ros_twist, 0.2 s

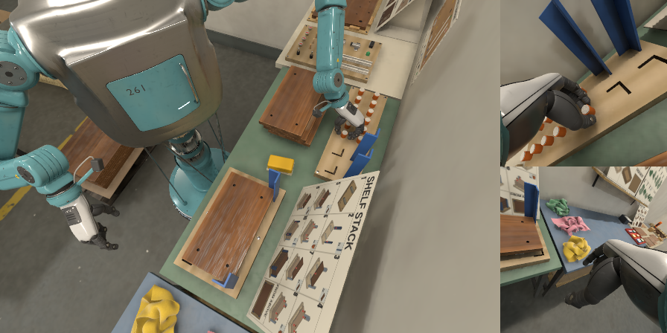R 375 -252 180, 2 18 -98, 95 -31 -3, 47, tips 15 4 124, 15 89 126, 6 44 74. L 375 510 44, 0 0 -100, -78 -63 0, 24, tips 16 -28 125, 24 -68 125, 6 -66 126. Base. Camera 687 21 808, -42 16 -89, 47 88 -6

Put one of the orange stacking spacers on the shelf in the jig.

right_twist: {linear: {x: 0.000, y: 0.000, z: 0.000}, angular: {x: 0.00, y: 0.00, z: 0.00}}
right_gripper: {position: 0.047}
right_thumb: {thumb_x: 0.000, thumb_y: 0.000, thumb_z: 0.000}
right_index: {index_x: 0.000, index_y: 0.000, index_z: 0.000}
right_middle: {middle_x: 0.000, middle_y: 0.000, middle_z: 0.000}
left_twist: {linear: {x: 0.000, y: 0.000, z: 0.000}, angular: {x: 0.00, y: 0.00, z: 0.00}}
left_gripper: {position: 0.015}
left_thumb: {thumb_x: 0.000, thumb_y: -0.017, thumb_z: 0.000}
left_index: {index_x: 0.000, index_y: 0.017, index_z: 0.000}
left_middle: {middle_x: 0.000, middle_y: 0.026, middle_z: 0.000}
cmd_vel: {linear: {x: 0.000, y: 0.000}, angular: {z: 0.00}}
